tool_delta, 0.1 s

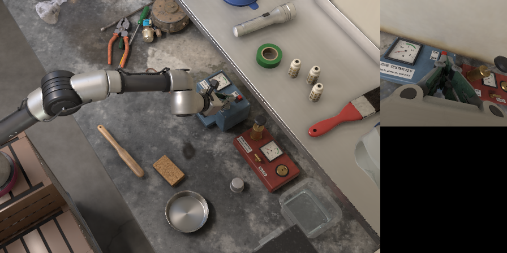R 144 1452 851, 64 64 42, 54 0 -84, 0. Camera 1607, 0 89 46, 100 -1 0

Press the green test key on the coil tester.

R499500501500500500500
